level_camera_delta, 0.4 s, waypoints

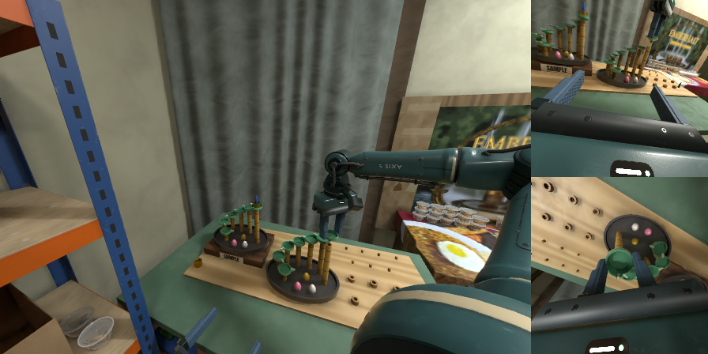R 190 312 441, 0 100 0, -93 0 -36, 42. L -70 419 251, 54 -7 84, 84 0 -54, 110. Base. Head -38 18. Camera 530, 0 31 95, 100 0 0

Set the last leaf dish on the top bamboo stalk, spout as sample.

R501506500500500500498 L500500500
